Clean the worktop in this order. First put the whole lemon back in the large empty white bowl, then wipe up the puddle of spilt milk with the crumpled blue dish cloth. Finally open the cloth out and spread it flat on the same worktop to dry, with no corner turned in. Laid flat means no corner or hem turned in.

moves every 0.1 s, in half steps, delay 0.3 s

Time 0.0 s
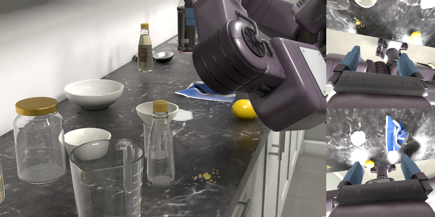C519 R524562632500600499532501595094e560556701 L532552536500600500532500595094e528549461

hold
R509512487500494500500e504492501
R524530468500486500495e508478500
R539546449500478500500e510470498
R548558436500472500492e507462490
R551564430500468500500e492476482
R554566427500466500497e473498470
R554568427500466500500e459516462
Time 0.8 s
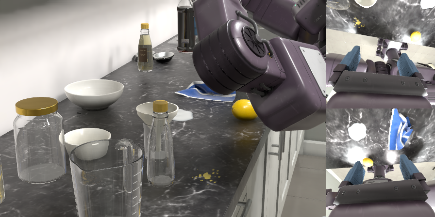C519 R531571622500600500518500598086e562550700 L532552536500600500532500595094e528548461

R554566427499468499497e454522455
R554566427499468499500e451524447
R554564427500468500500
R548560436500472500500
R538548448500476500500
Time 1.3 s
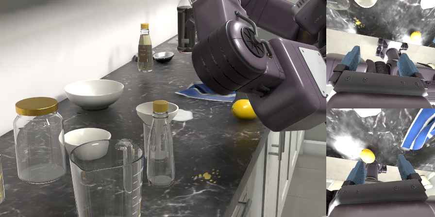C519 R544587605500600500491500600080e555552692 L532552536500600500532500595094e528549461

R526530466500484500500
R512512484500494500497
R503502497499500499497
R499500501499500499497
hold
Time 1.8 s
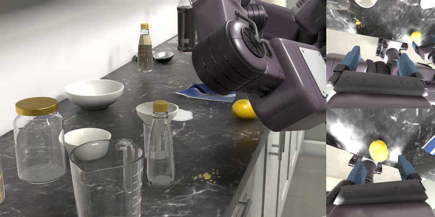C519 R555599592500600500470499595080e544557678 L532552536500600500532500595094e528549461

hold
R500500500
hold
hold
R500504500
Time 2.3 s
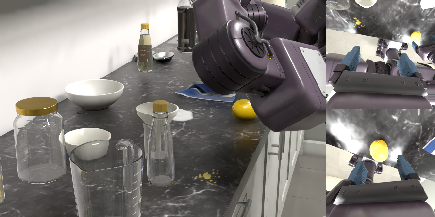C519 R555599592500600500470500595077e544558678 L532552536500600500532500595094e528549461

R503524500
R503544500e494522497
R503554500e494526497
R503554500
R503550500
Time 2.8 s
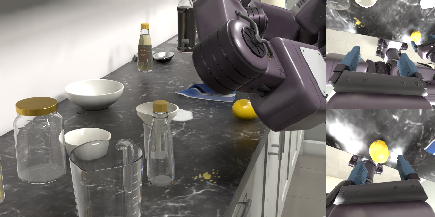C519 R555604592500600500470500595077e543560678 L532552536500600500532500595094e528549461

R500542500
R500526500
R500508500
hold
R500500500500500500496
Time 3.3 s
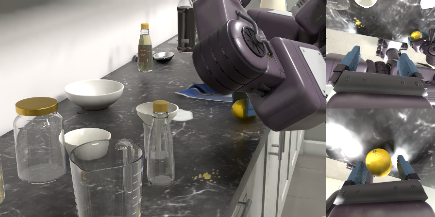C519 R555616591500600500470500595077e542568677 L532552536500600500532500595094e528549461

hold
hold
hold
R500498500500500500496
hold
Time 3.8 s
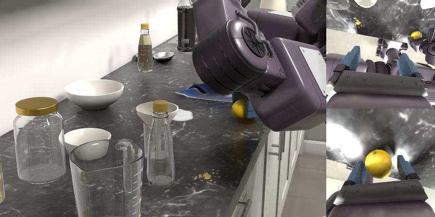C519 R555616591500600500470500595073e542568677 L532552536500600500532500595094e528549461

R500500500500500500496
hold
R500500500500500500496
hold
R500500500500500500496
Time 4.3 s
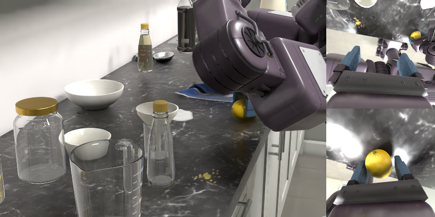C519 R555616591500600500470500595065e542568677 L532552536500600500532500595094e528549461

hold
R500500500500500500496
hold
R500498500
R500480500500500500496
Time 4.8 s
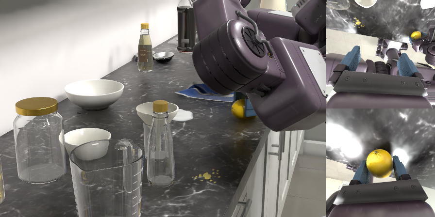C519 R555616591500600500470500595057e542568677 L532552536500600500532500595094e528549461

R500460500500500500496
R499440499500500500505
R500430500e510452498
R500438500e510454501
R500454500
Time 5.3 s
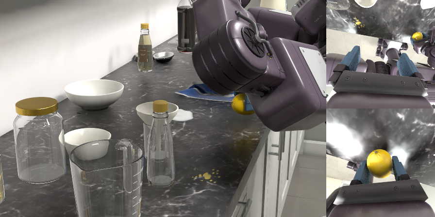C519 R555608591500600500470500595055e542563677 L532552536500600500532500595094e528549461

R500476500
hold
R500498500
hold
R496498502
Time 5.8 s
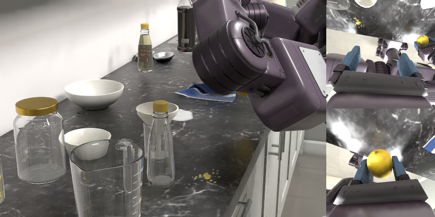C519 R555598591500600500470500595055e544556678 L532552536500600500532500595094e528549461

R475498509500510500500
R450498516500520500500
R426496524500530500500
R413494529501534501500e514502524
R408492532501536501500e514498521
